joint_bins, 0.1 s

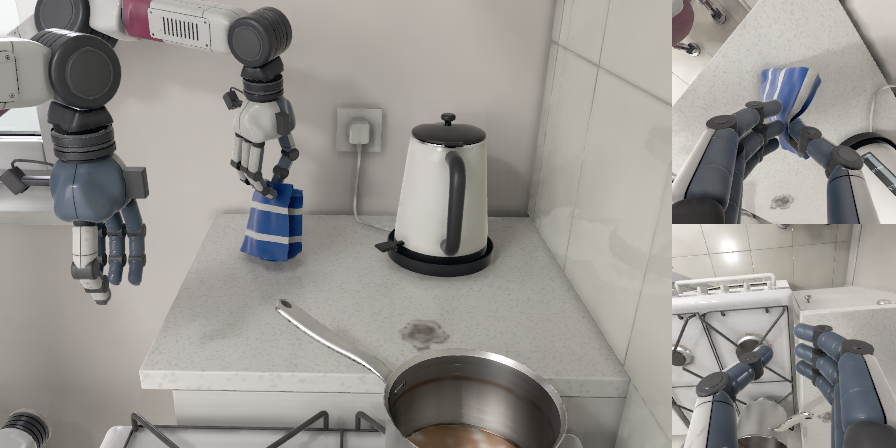R joints 155 34 57 95 127 85 138, 574 -189 1063, 1 0 -100, 0 100 0, 22, tips 0 -21 145, 23 19 146, 0 19 146, -23 19 147. L joints 146 0 30 49 -31 -87 -116, 714 152 1052, 0 14 -99, 74 66 9, 3, tips 0 14 145, 23 -11 147, 0 -6 146, -23 -11 147. Torso joints 119. Camera 843 -807 1416, -2 91 -41, 100 2 0

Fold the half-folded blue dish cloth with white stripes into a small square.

128 128 128 128 128 128 128 44 128 128 128 128 128 128 128 128 128 128 128 128 129 127 126 128 130 128 140 1 128 128 128 128 128 128 128 128 128 128 128 128 128
